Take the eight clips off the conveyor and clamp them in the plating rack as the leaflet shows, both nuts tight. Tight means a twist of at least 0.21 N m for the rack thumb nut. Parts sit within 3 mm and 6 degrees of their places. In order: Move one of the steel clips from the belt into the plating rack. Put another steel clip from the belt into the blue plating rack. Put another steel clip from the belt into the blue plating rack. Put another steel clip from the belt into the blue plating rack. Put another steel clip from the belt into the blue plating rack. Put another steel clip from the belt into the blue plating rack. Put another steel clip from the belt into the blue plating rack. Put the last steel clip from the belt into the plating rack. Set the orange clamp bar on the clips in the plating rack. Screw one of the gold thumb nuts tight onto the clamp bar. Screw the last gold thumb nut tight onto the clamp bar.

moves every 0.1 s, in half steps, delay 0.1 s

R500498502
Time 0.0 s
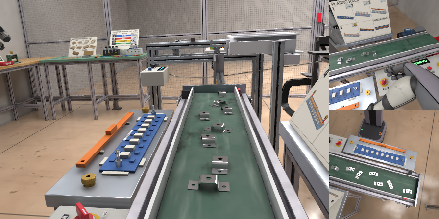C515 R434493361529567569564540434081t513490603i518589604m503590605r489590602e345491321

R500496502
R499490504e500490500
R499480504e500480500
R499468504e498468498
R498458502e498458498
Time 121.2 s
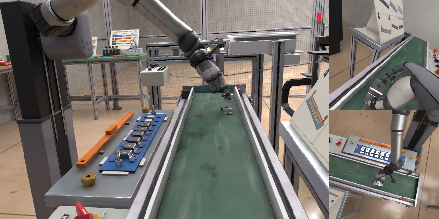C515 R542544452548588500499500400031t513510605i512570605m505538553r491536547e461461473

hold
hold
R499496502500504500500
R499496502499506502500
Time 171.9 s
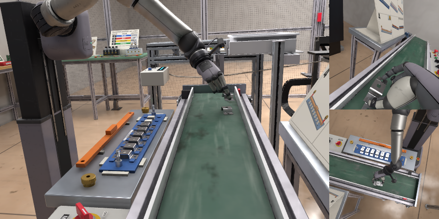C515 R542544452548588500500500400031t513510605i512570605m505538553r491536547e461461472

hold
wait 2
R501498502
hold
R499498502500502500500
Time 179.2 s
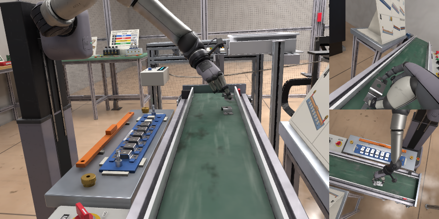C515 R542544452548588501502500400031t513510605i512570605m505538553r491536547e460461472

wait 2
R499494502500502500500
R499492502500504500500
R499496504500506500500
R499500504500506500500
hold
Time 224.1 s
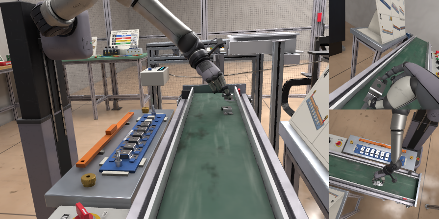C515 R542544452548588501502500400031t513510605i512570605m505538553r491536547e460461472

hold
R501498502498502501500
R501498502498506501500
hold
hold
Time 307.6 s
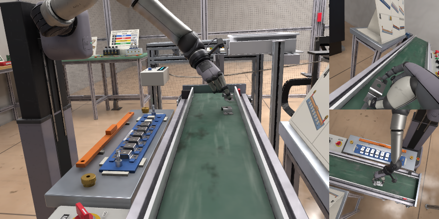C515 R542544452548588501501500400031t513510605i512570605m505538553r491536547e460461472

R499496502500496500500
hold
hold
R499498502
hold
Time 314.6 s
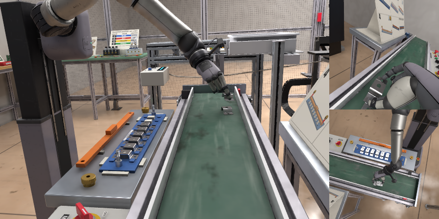C515 R542544452548588500500500400031t513510605i512570605m505538553r491536547e461461472

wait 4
R499498502499498502500
hold
hold
hold
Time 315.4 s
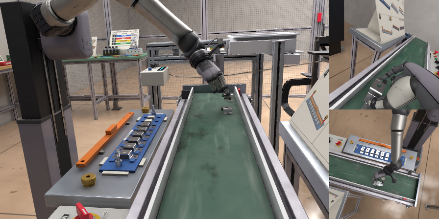C515 R542544452547588500501499400031t513510605i512570605m505538553r491536547e461461472

hold
R499498502502502499500
hold
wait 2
R497498503498502499500
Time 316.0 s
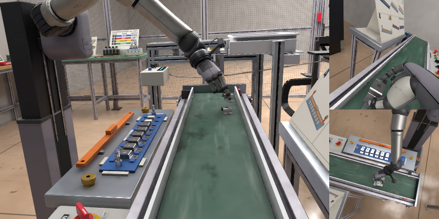C515 R542544452548588500500500400031t513510605i512570605m505538553r491536547e461462472

R497498503498504499500
hold
R499496504500504500500
R499496502500502500500
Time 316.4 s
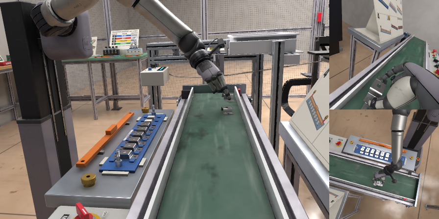C515 R542544452548588499498500400031t513510605i512570605m505538553r491536547e461462473

hold
hold
R499498502500498500500
R499498502500496500500
hold
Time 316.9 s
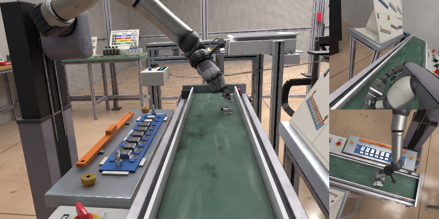C515 R542544453548588499498500400031t513510605i512570605m505538553r491536547e461462473

hold
hold
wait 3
R499496502500496500500
hold
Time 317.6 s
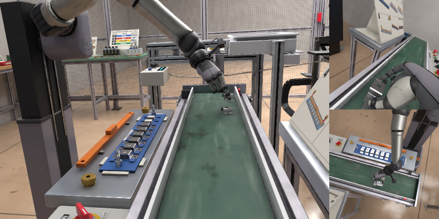C515 R542544452548588500499500400031t513510605i512570605m505538553r491536547e461462472

R499496502500496500500
hold
R499498502
hold
hold
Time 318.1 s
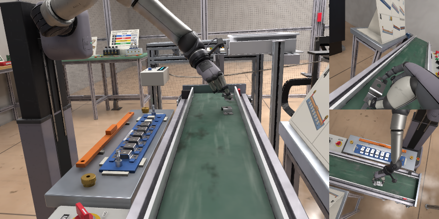C515 R542544453548588501502500400031t513510605i512570605m505538553r491536547e460461472

hold
R498498501499502498500
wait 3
R497496505500502500500
R497496505500504500500
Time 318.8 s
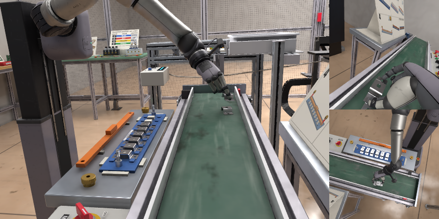C515 R542544452548587500501500400031t513510605i512570605m505538553r491536547e461461472

hold
hold
hold
R501498502
hold
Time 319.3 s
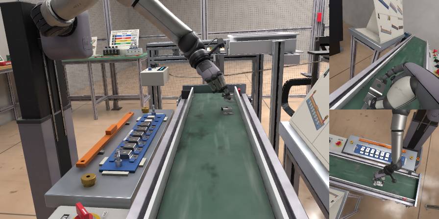C515 R542544452548588499499500400031t513510605i512570605m505538553r491536547e461461472

R499498502501500502500
hold
hold
hold
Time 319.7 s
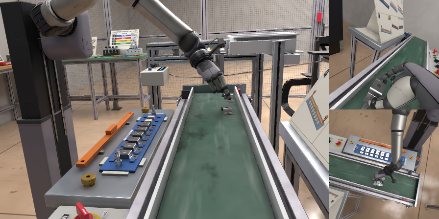C515 R542544452548588500499500400031t513510605i512570605m505538553r491536547e461462472

hold
R498496501498498499500
hold
hold
hold
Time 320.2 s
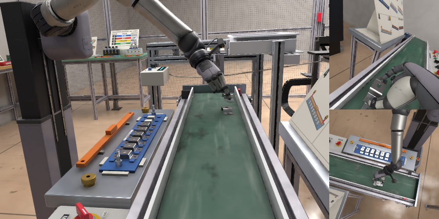C515 R542544452548588499500499400031t513510605i512570605m505538553r491536547e461461472

R499498504500502500500
R501498504
hold
hold
hold
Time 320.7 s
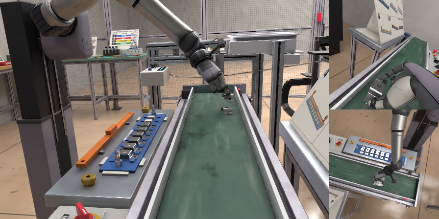C515 R542544452548588499499500400031t513510605i512570605m505538553r491536547e461462473

R497498503
R496498501
hold
hold
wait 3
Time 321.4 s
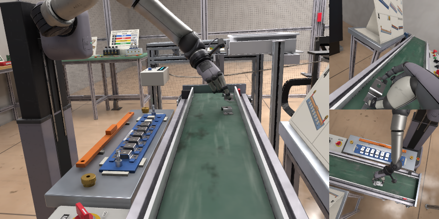C515 R542544452548588499499500400031t513510605i512570605m505538553r491536547e461462473

R499498502502498499500
hold
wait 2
R497496505
R497496505498502501500
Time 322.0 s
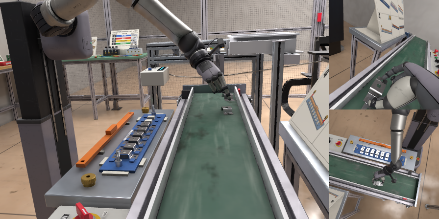C515 R542544452548588500500501400031t513510605i512570605m505538553r491536547e461462472

hold
hold
hold
R499498502500498500500
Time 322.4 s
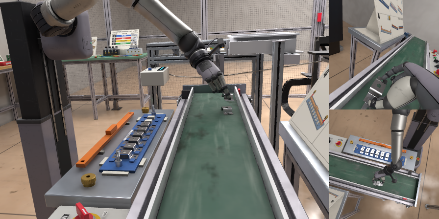C515 R542544452548588499499500400031t513510605i512570605m505538553r491536547e461461472

R499498502500496500500
hold
hold
hold
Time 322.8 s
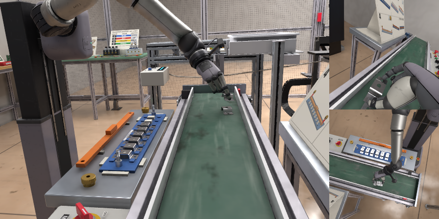C515 R542544453548588500501500400031t513510605i512570605m505538553r491536547e461461472

hold
R499496502
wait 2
R499494502499498498500
R499492502499496498500
R499496502499494498500
R499500502500494500500
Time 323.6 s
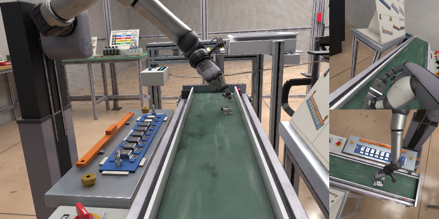C515 R542544453548588501502500400031t513510605i512570605m505538553r491536547e460461472

hold
hold
hold
R499494502500504500500
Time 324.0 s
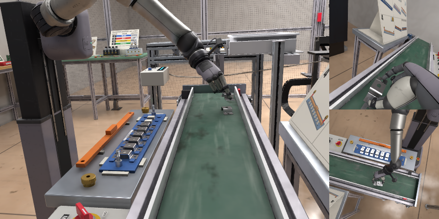C515 R542544453548588502504500400031t513510605i512570605m505538553r491536547e460461471

R499494502500506500500
R499496504500506500500
R499500502498506501500
R499502502
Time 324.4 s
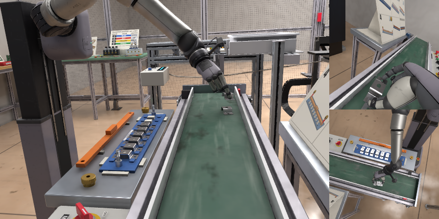C515 R542544453548588501501500400031t513510605i512570605m505538553r491536547e460461472

hold
hold
hold
R497496503500502500500
hold
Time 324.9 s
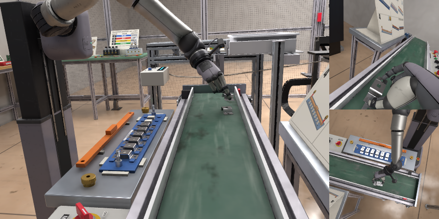C515 R542544452548588499500499400031t513510605i512570605m505538553r491536547e461462473

R499496502
hold
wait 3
R498498501501502498500
hold
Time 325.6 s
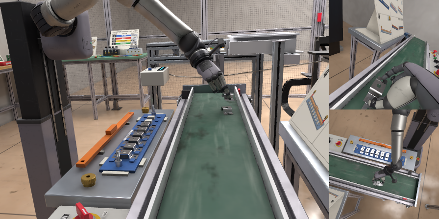C515 R542544452548588499499500400031t513510605i512570605m505538553r491536547e461462473

hold
hold
R497498503498498501500
hold
hold
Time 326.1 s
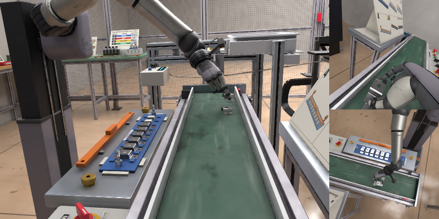C515 R542544452548587499499500400031t513510605i512570605m505538553r491536547e461462472

hold
R499496504501498502500
hold
hold
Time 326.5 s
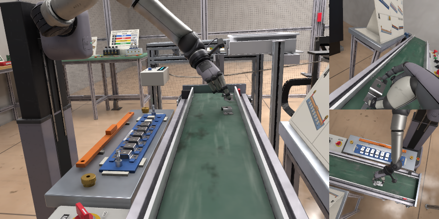C515 R542544452548588500500500400031t513510605i512570605m505538553r491536547e461461472

R499498502
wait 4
R499498502499498498500
hold
hold
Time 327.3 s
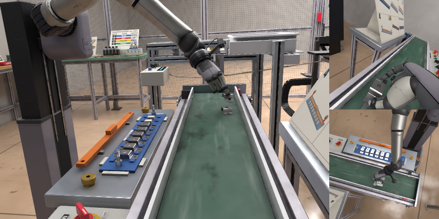C515 R542544453548588500500500400031t513510605i512570605m505538553r491536547e461461472

R499496502
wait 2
R499498502500502500500
hold
R499498502
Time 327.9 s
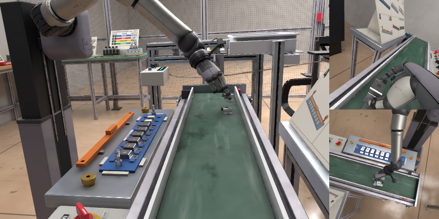C515 R542544452548588500501500400031t513510605i512570605m505538553r491536547e461461472

hold
hold
R499496502500502500500
R499496502500504500500
hold
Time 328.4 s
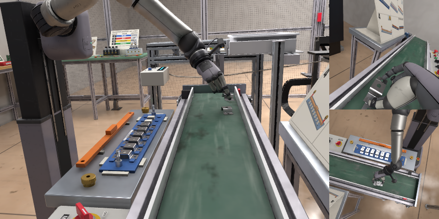C515 R542544452548588500499500400031t513510605i512570605m505538553r491536547e461462472

R497498503
hold
hold
hold
R499498502500498500500
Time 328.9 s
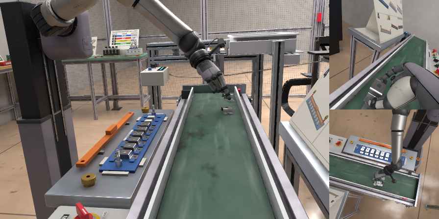C515 R542544452548588499498500400031t513510605i512570605m505538553r491536547e461462473

R501498502498496501500
hold
R498496501500498500500
hold
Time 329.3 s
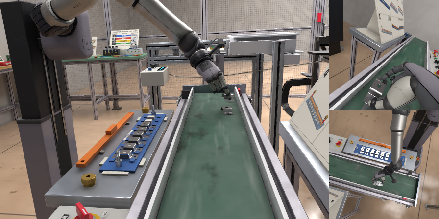C515 R542544452548588500500500400031t513510605i512570605m505538553r491536547e461462472

hold
R499498502
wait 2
R499498504500502500500
hold
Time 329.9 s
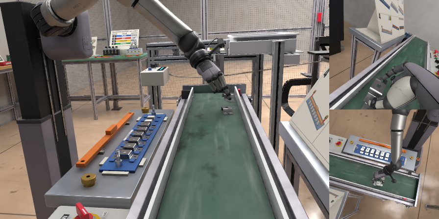C515 R542544452548588500500500400031t513510605i512570605m505538553r491536547e461461472

hold
hold
hold
R496496501498502499500
hold
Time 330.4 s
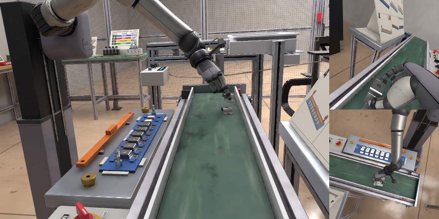C515 R542544452548588500499500400031t513510605i512570605m505538553r491536547e461462472

hold
R499498502500500500500
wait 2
R499498502500498500500
R499498502500496500500
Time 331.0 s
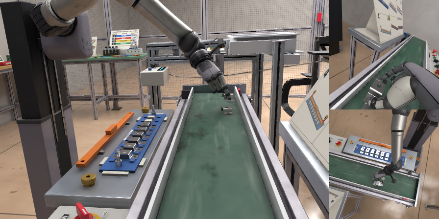C515 R542544452548588499499500400031t513510605i512570605m505538553r491536547e461462473

hold
hold
hold
R499496504
R499496504500502500500
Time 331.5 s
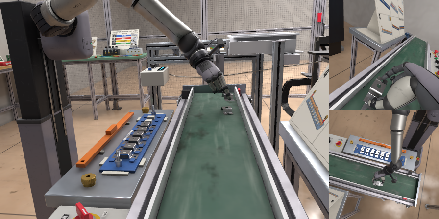C515 R542544452548588500500500400031t513510605i512570605m505538553r491536547e461461472

hold
hold
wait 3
R499498502500498500500
hold
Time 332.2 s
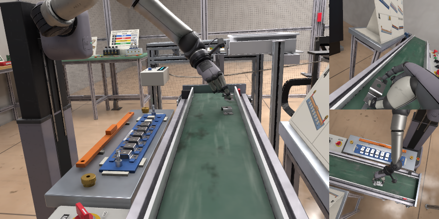C515 R542544452548588500499500400031t513510605i512570605m505538553r491536547e461462472

hold
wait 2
R499496502500498500500
hold
hold
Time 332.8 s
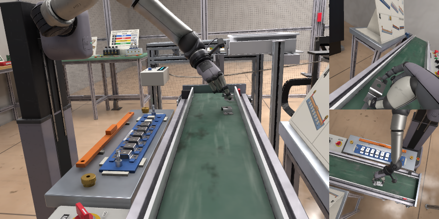C515 R542544453548588500501500400031t513510605i512570605m505538553r491536547e461461472

hold
R497498503500502500500
R496498501498504499500
hold
R499498502500502500500
